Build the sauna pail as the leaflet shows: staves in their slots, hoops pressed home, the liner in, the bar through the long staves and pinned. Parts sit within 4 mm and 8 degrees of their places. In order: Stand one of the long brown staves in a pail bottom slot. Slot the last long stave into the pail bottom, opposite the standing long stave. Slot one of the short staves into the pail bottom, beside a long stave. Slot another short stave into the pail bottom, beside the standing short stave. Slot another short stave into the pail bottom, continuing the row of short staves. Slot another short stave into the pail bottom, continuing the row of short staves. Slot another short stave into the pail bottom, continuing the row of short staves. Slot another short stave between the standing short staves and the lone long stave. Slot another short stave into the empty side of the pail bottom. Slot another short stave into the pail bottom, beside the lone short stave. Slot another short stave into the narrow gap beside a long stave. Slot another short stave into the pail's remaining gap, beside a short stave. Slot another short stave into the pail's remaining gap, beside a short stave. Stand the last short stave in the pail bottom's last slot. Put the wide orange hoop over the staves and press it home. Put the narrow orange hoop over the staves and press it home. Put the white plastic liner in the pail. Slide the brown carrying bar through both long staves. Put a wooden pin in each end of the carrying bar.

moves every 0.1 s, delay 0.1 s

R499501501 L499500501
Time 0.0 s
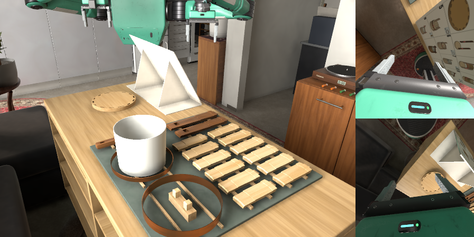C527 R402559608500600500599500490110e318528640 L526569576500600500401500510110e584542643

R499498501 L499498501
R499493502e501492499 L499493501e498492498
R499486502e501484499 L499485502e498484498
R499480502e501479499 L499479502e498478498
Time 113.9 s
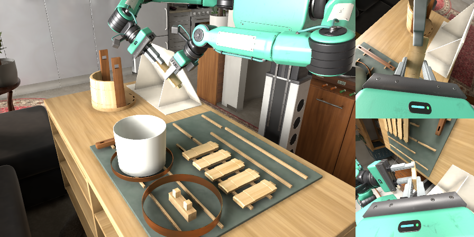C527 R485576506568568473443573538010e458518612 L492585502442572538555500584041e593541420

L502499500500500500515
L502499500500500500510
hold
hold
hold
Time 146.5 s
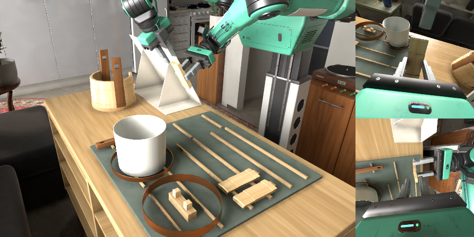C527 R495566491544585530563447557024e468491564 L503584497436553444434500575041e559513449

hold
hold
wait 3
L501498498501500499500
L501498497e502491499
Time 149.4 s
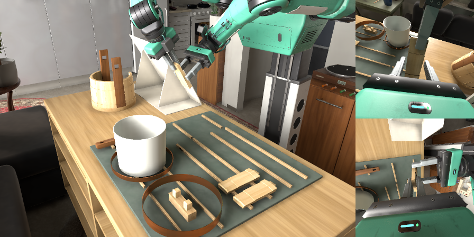C527 R499574494544585529564448557010e467495565 L503584497438554444433500574051e559510449

hold
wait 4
L502499499
hold
hold
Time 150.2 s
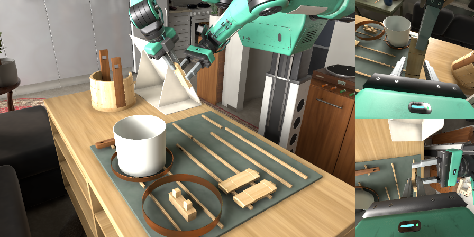C527 R499574494544585529564448557010e467495565 L503584496438554444433500574051e559510449

hold
R494491495 L508493507e498491505
R485484491500500501500 L517487511501501499500e498477510
R472485499499499502500 L524490500503501496500e508477495
R460490512498499503500 L527498483505501493500e521487474
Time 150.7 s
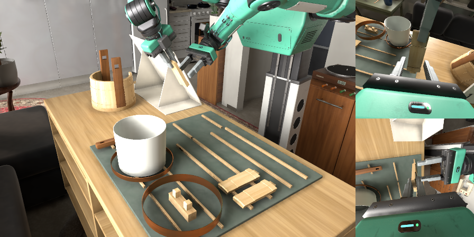C527 R495571492544585529564448557010e468494564 L506581499438555444434500575051e558505451

R455495521497500504500 L524507465507501490500e534495459
R456499526496500504500 L519515454508501488500e544501450
R458500528496499504500 L517519450508501488500e549509450
R460499528496499505500 L518519451508501489500e551508455
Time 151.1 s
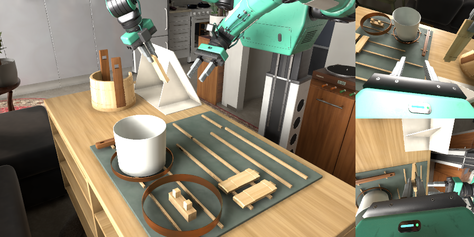C527 R476569500540588525566454559010e464493575 L516584486445568451435502576051e572502435

R462497531496499505500 L518519452508502489500
R465496535496499505500 L517518453508502489500
R470497541496500505500 L517519454508501489500
R475498545496500505500 L517519455508502489500
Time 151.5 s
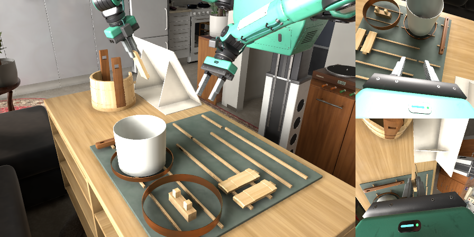C527 R459568513533592519568462563010e462493590 L523593464457582462437503578051e594504419

R480499548496499505500 L518518454508502489500
R485499550496499505500e502513553 L519517452508502489500
R493498552496499505500 L518517452508502489500
R500498554497500504500 L517516453508502489500e528509491
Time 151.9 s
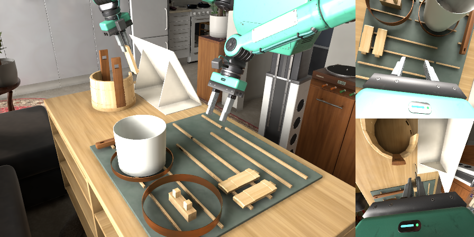C527 R449568533526596513570472566010e462495614 L531601444471592474440504580051e613504411

R504498553497500504500 L516516455509502489500
R506500552497499504500 L517517456509502489500
R505505551496499504500e520529553 L518518454508502489500
R502511550496499505500 L518520455508502490500
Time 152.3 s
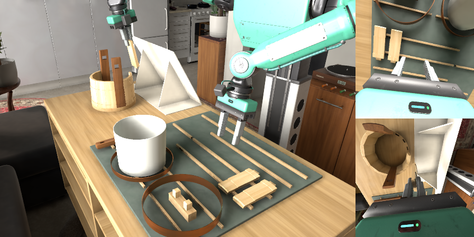C527 R449568557519598507571481568010e469502640 L538609424486598488443502582051e624508408

R499522543496499506500 L516522462507502491500
R498533531496499506500 L512521471505501494500
R496542513496499505500 L507518484502501497500
R494545498497500504500 L503514495
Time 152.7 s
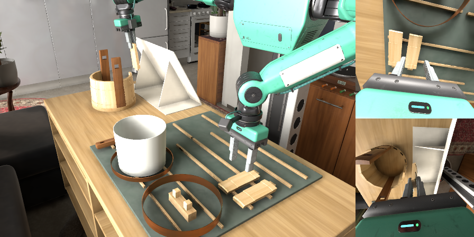C527 R448578575511599501571492570010e479515660 L545618407499600499445500584051e626515407

R491540491498500503500 L500508499500500499500e498511500
R488531490 Le499508500
R489520491
R493511494
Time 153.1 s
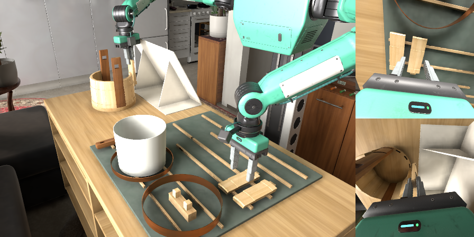C527 R444596572508600497571496570010e476516657 L545622406500600500446500584051e625519407

R498504497
hold
R501499499
hold
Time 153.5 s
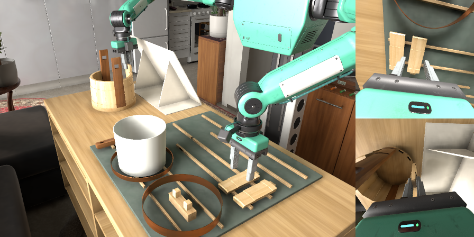C527 R442599571507600497571497570010e474516654 L545622406500600500446500584051e625519407

hold
hold
hold
R501501498 L502506503
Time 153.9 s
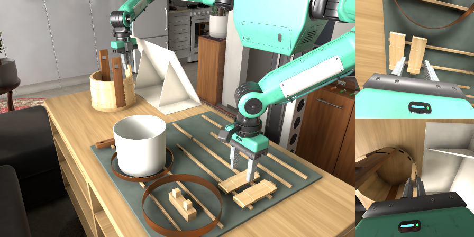C527 R441599570507600497571497570010e474516654 L545622406500600500446500584051e625519407

R500504495 L501513504
R499506494 L500514502
R499506495 L500512500500500501500
R500505497 L501511500
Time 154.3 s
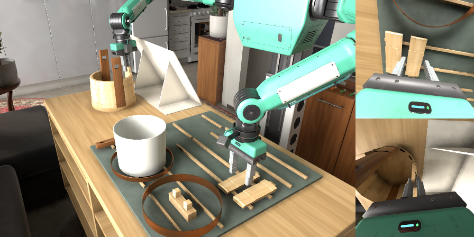C527 R441602568507600497571497570010e472516651 L545627407500600500446500584051e624522407

R502504499 L502508501
R502505500 L502504501
R502507501 L501501501500500500460
R501507500499499500500 L501500500500500500460
